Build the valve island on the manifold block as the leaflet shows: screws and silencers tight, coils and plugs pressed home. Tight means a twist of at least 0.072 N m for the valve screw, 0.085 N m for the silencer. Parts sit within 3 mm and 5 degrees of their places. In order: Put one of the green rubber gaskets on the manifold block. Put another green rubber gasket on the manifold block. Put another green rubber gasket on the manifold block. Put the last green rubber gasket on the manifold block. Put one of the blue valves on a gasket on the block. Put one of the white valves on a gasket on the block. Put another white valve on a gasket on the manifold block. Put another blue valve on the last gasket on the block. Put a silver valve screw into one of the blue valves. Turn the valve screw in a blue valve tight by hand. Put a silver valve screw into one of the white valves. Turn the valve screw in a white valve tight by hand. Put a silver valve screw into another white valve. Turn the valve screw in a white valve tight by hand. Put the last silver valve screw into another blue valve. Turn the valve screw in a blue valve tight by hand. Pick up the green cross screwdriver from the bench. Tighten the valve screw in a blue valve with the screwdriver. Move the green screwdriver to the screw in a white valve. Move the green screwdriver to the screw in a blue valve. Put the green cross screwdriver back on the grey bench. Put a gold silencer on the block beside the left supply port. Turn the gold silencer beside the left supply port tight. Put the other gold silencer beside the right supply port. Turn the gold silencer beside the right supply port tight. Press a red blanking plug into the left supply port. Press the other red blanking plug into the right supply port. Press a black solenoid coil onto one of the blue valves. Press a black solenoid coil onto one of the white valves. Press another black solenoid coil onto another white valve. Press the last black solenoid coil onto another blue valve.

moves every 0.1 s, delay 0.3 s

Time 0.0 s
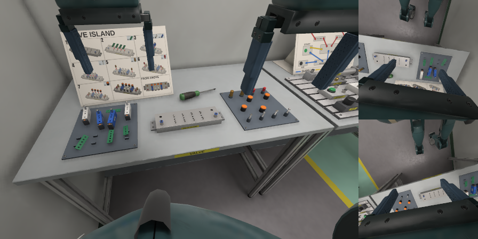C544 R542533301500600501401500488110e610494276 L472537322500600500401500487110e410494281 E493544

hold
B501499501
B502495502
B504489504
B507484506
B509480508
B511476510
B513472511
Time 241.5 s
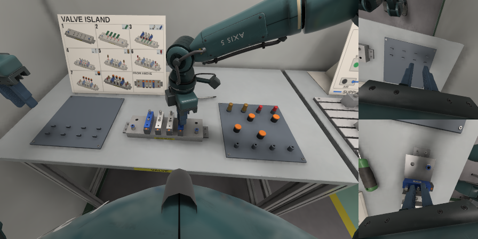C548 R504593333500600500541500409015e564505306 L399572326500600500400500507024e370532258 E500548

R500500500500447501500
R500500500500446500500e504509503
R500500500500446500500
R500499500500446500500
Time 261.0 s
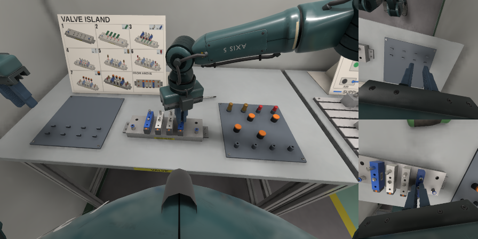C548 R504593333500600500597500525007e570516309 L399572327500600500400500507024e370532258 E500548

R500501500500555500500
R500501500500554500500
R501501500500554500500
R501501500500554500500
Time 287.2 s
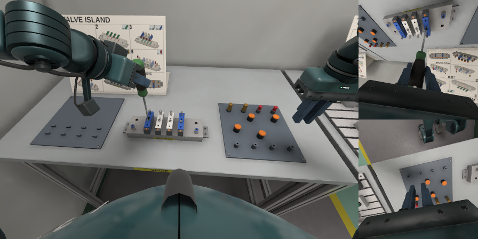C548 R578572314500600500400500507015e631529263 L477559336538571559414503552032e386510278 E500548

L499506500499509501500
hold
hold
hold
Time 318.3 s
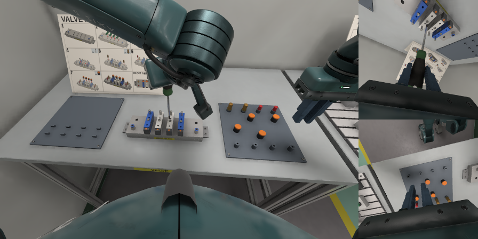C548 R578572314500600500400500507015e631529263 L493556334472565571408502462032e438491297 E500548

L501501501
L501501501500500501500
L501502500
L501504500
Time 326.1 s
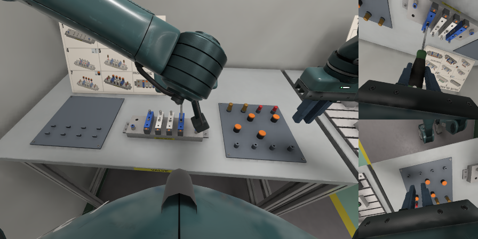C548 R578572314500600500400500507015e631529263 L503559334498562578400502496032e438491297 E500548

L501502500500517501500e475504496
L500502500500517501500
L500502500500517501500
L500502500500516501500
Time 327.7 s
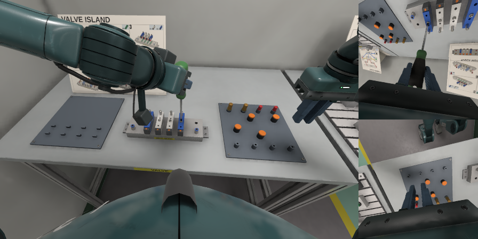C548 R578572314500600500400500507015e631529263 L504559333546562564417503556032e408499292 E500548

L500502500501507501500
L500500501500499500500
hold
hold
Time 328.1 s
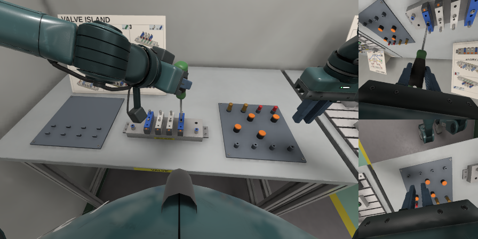C548 R578572314500600500400500507015e631529263 L504559333551562560422503562032e406498290 E500548

hold
hold
L500493500
L499485502498498499500
L495480512492490495500
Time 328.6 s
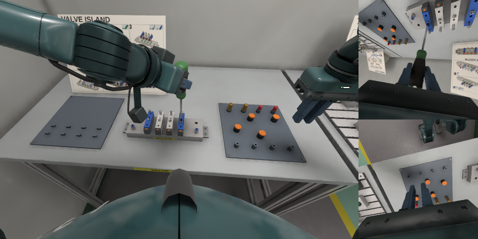C548 R578572314500600500400500507015e631529263 L504559333549562561421504561032e406498290 E500548

L491481523485483491500
L491488531481480489500
L493495535481478488500e509502507
L496503537481478489500e514505513
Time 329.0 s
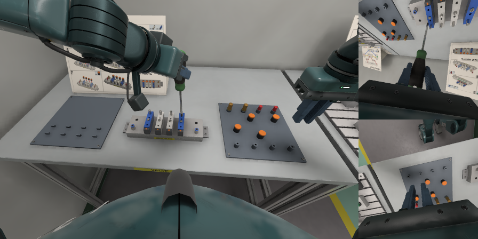C548 R578572314500600500400500507015e631529263 L502552337546565560415513552032e406496288 E500548

L497509538481478489500e516510517
L498514536481478488500e516513518
L498516533481478488500
L498516530481478489500
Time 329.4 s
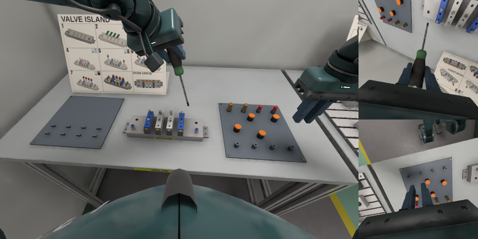C548 R578572314500600500400500507015e631529263 L499551353539575553409538514032e409497291 E500548

L498517527481478489500
L498519524481478489500
L500520520481478488500
L501522516481478488500
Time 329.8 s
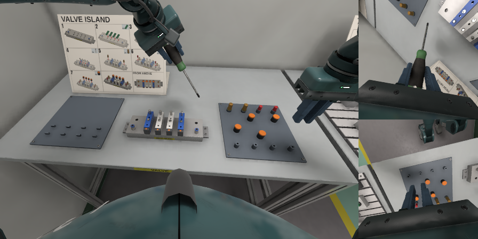C548 R578572314500600500400500507015e631529263 L498559367537583543419551471032e416503299 E500548

L501525513481478489500
L502528509481478489500
L503531505481478489500
L505535500481478489500
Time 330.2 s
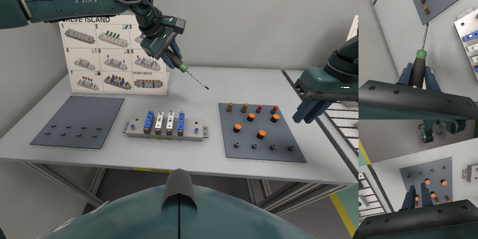C548 R578572314500600500400500507015e631529263 L498568375539587530445548432032e422512305 E500548

L506538497481478489500
L508539494481478488500
L509539492481479488500e501523503
L509537492483481490500
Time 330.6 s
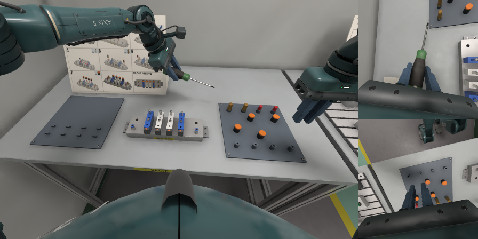C548 R578572314500600500400500507015e631529263 L500583377545587519480530407032e426522309 E500548

L510535492486484492500
L507528495492490495500
L502521499
L499511500
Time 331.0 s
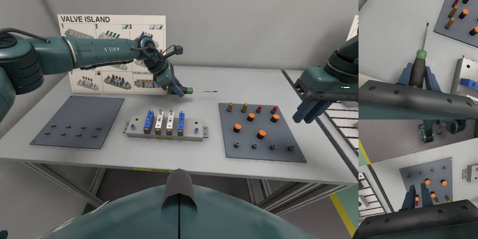C548 R578572314500600500400500507015e631529263 L504600373555583511513505401032e427533311 E500548

L500503500
L500500500
hold
R499500501500500500511 L500500500500500500513
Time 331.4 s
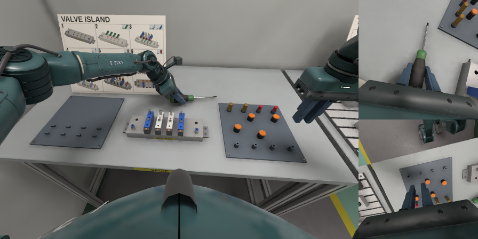C548 R578572314500600500400500507015e631529263 L505607372557582511519500402032e428539311 E500548

R495497507
R490494515
R484495525
R478497534
R475499539
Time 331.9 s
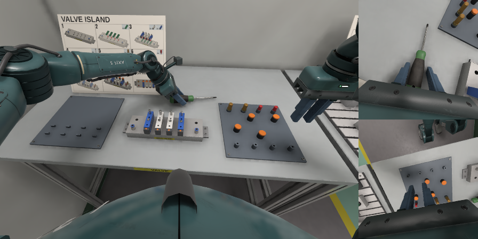C548 R577571315500600500400500507025e630528264 L505607373556582511519500402045e428539311 E500548

R474500540 L500498500
R474500540e471492535 L500490500
R474501540e469493533 L500480499500501500500
R474506539e469498530 L499471499499503501500
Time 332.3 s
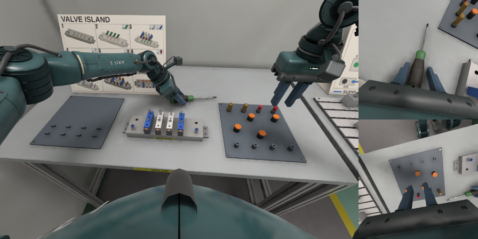C548 R569570329500600500400500507026e622525278 L505607373556582511519500402045e428539311 E500548

R476514537e469503528 L498465498499507502500
R481526531e475510522 L495458496500514505500
R486537523e481513516 L489455492500521507500
R492541514e489516510 L481456488500524508500
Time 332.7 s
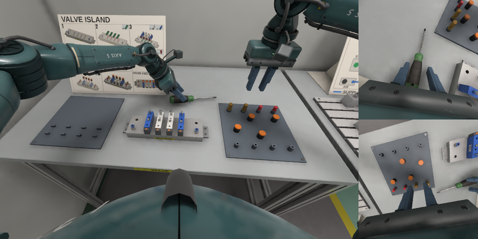C548 R558571346500600499400500507026e609523293 L505600372556582509517499401045e428535311 E500548

R496539507 L472460485501526509500
R498530503 L464468482502525508500
R500520501 L457477480502524508500
R500510500 L453485479503523507500
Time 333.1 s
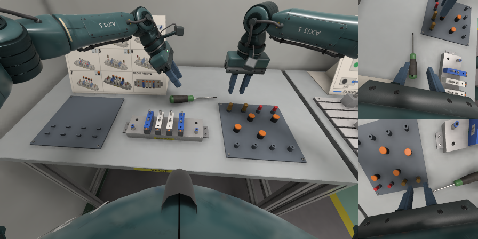C548 R551585357500600499400500507026e599528301 L500581369549587495489500401045e430526311 E500548

L452491479503522506500
L451497479503520506500e468490485
L450500479504519506500e467490483
L450501479504519506500
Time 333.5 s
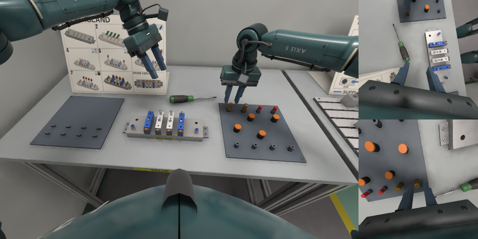C548 R550594358500600500400500507026e599532302 L482570361534592483455500411045e422519307 E500548

R500500500 L451501479504519505500
L451501480504518504500
L451501480505518504500
L452501480505518504500e469500474
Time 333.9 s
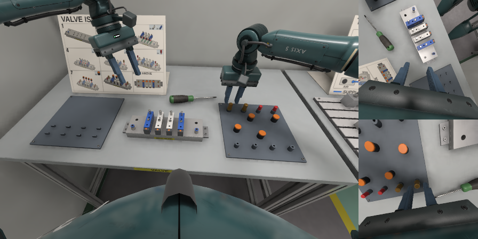C548 R550594358500600500400500507026e599532302 L461569352520596480431500428045e408515300 E500548

L451501480505518504500e469502471
L452501481504516503500e471504470
L452501481504514502500
L453501481504513502500
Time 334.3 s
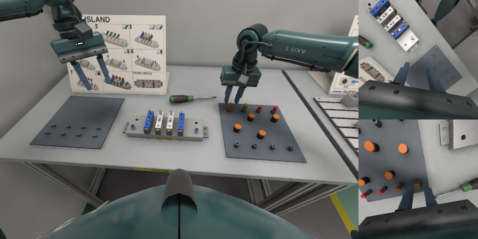C548 R551595358500600500400500507026e599532302 L440569343510598483413500450045e393515289 E500548

L453502481504513501500
L455503481505515501500
L459504483506517502500
L469506488506519501500
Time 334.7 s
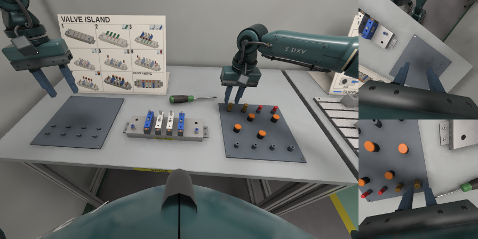C548 R551595358500600500400500507026e599532302 L418569334503599489404500471045e380519274 E500548

L480507494506519501500
L490505498504512501500
hold
hold
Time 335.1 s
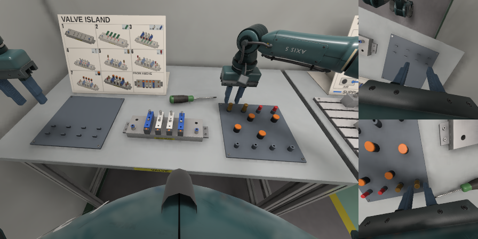C548 R551595358500600500400500507026e599532302 L401571327501600497400500496045e372526260 E500548

R502506501500501500500
R504511502501501499500
R504512502
R501510501
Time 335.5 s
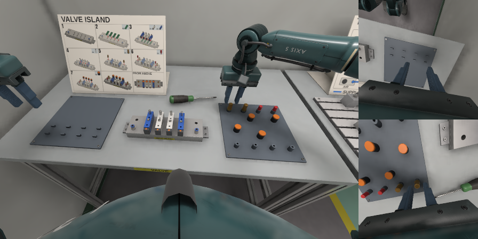C548 R551595358500600500400500507026e599532302 L399572327500600501400500507045e370527257 E500548

R500509500
R500507500
R500504501
hold
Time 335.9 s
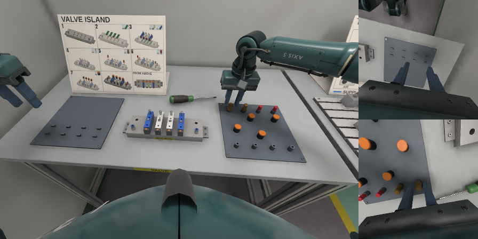C548 R552599358501600501400501508026e599534302 L399572327500600500400500507045e370527257 E500548

hold
R500500500500500500482
hold
hold
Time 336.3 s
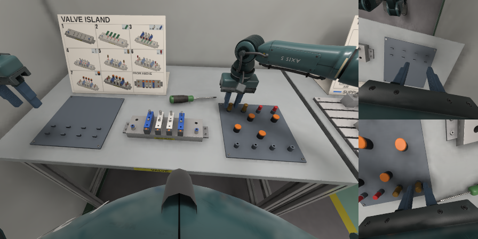C548 R552601358501600501400501508026e599535302 L399572327500600500400500507045e370527257 E500548

hold
hold
hold
R500489499
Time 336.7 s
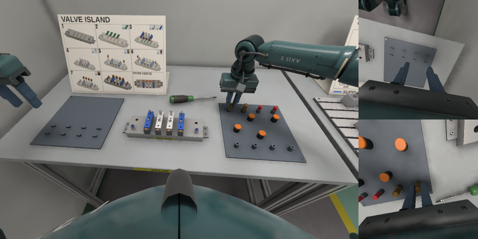C548 R552601358501600501400501508014e599535302 L399572327500600500400500507045e370527257 E500548

R498477499
R491465498
R482459497
R470463494499500500500
R459472492
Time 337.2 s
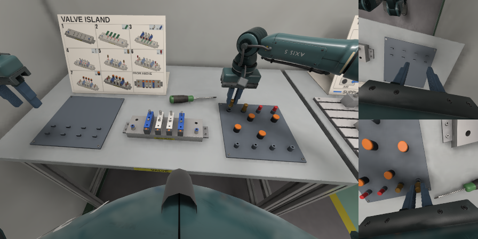C548 R551595358501600501400501508014e599533302 L399572327500600500400500507045e370527257 E500548

R452483491
R448491490e468491512
R448497490e464492512
R448499491
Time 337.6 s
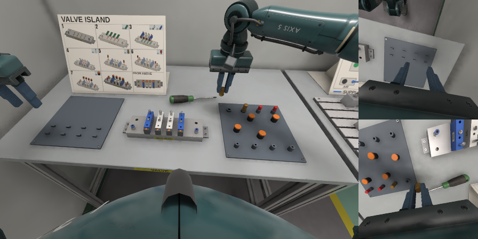C548 R536580356501600501400501508014e593527305 L399572327500600500400499507045e370527257 E500548

R447500490
R447500490
R447501490
R448501490500500501500
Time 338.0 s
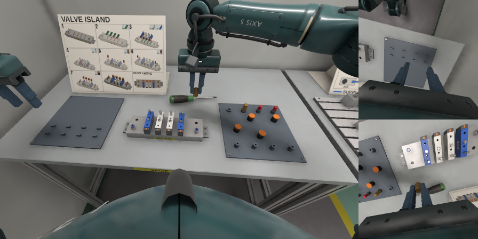C548 R513579351501600500400501508014e577524310 L399572327499600500400499507045e370527257 E500548

R448502490
R449504490
R450510490
R453517491
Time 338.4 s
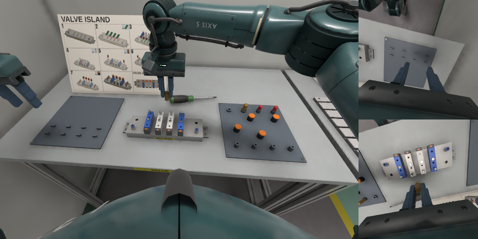C548 R490579347501600500400501508014e558524312 L399572327499600500400499507045e370527257 E500548

R464526493
R477531496
R490527499
R497518500
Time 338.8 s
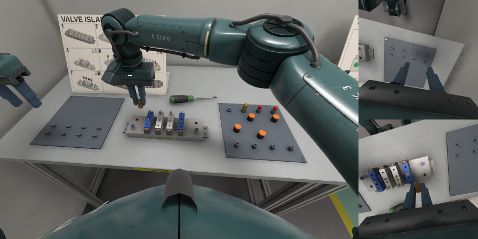C548 R469585343501600500400501508014e537528310 L399572327500600500400499507045e370527257 E500548

R500509500
hold
hold
hold
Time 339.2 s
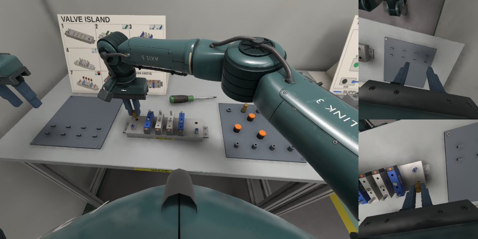C548 R465595342500600500400500508014e530534308 L399572327500600500400500507045e370527257 E500548

R500500501
R500502501
R500503501
R500504501
R500504500
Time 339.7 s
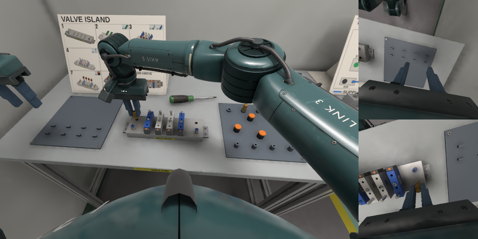C548 R465595343500600501400500508014e530534308 L399572327500600500400500507045e370527257 E500548

R500504500
R500504500
R500502500
R500500500
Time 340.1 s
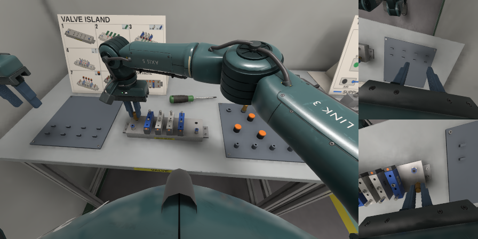C548 R465597343500600501400500508014e530535308 L399572327500600500400500507045e370527257 E500548

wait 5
R500500500500522500500
R500500500500544500500
R500500500500552500500
R500500500500553500500
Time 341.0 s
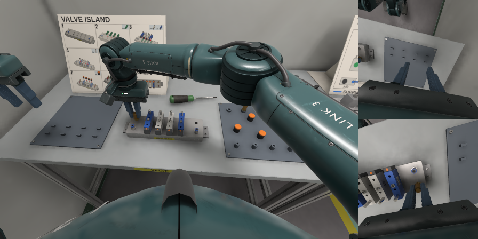C548 R465597343500600501401500512014e530536308 L399572327500600500400500507045e370527257 E500548

R500500500500553500500
R500500501500553500500
R499500501499553500500
R499500501499553500500
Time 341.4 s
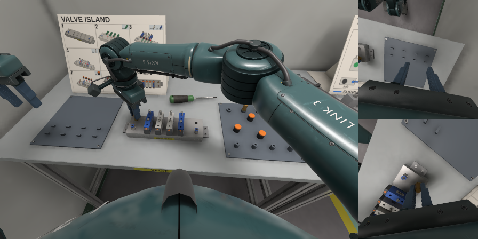C548 R465597343500600501438499578014e530535308 L399572327500600500400500507045e370527257 E500548

R499500501500553500500
R499500501500553500500
R499500501500553500500
R500500502500553499500
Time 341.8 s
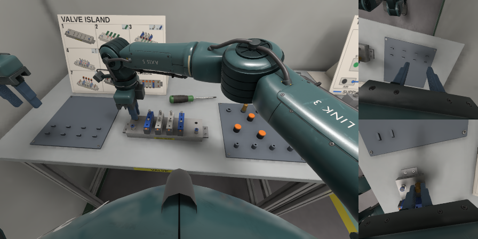C548 R465597343500600500513500599014e530535308 L399572327500600501400499507045e370527257 E500548

R500500502500552499500
R500500502500553500500
R500500502500553500500
R500500502500554499500
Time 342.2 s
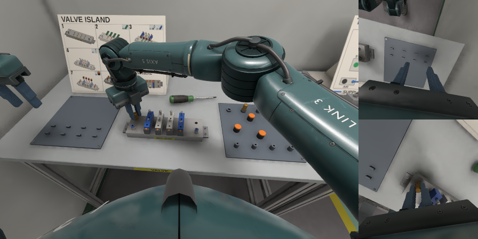C548 R465597343501600500580499560014e530534308 L399572327500600501400500507045e370527257 E500548

R500500502500553499500
R500500502500553500500
R501500502500553500500
R501500502500554499500
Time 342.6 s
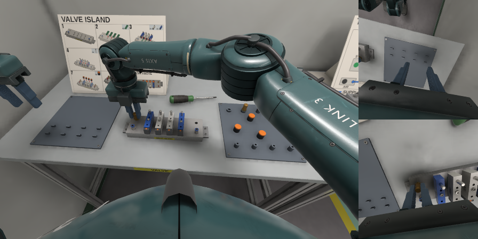C548 R465597343501600500599499485014e529533308 L399572327500600501400500507045e370527257 E500548

R501500502500553499500
R501500502500553499500
R501499502500553499500
R501499502500549499500
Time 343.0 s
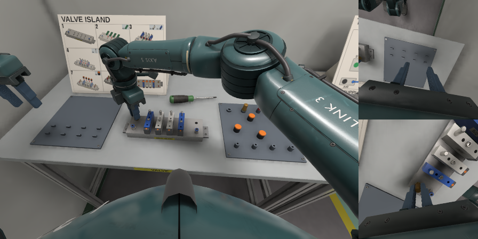C548 R464597343500600500557500418014e529531307 L399572327500600501400500507045e370527257 E500548

R501499501500530500500e498493499
R501499501500511500500
hold
hold
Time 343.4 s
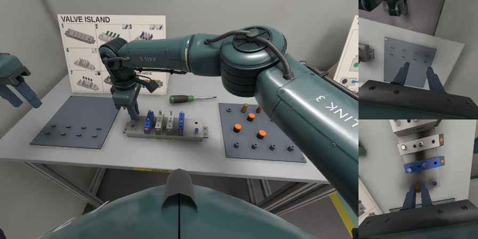C548 R464597343500600500488500401014e529530307 L399572327500600500400500507045e370527257 E500548

R501499501500477500510
R501499501500454500507
R501500500500447500500
R500501500500446500500
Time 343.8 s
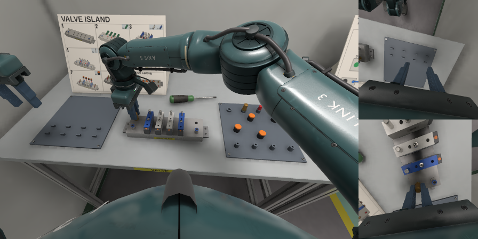C548 R464597343500600500488500401014e528529307 L399572327500600500400500507045e370527257 E500548

R500501500500446500500
R500500500500445500500
R500500499500446500500
R500500500500446500500
